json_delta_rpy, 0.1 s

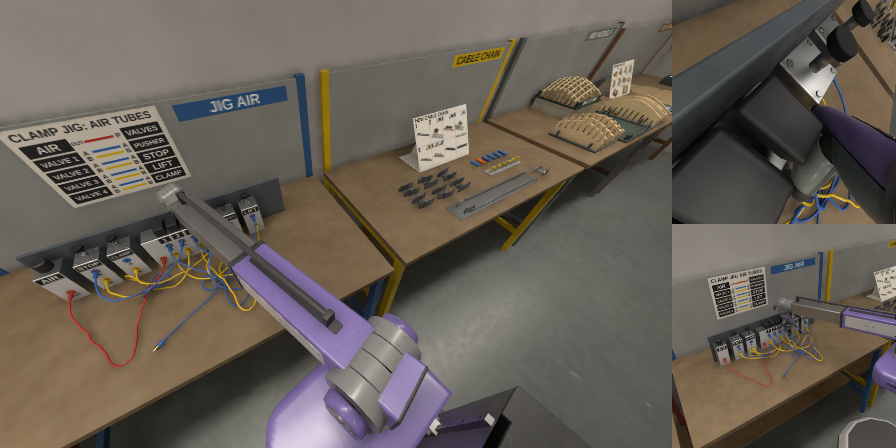R 825 100 91, 1 39 -92, -18 -90 -39, 0, tips 16 36 104, 19 58 103, 7 32 70, -8 29 64, -17 31 56. Base. Camera 15 119 838, 52 -45 -73, -66 -75 0

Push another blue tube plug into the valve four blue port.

{}
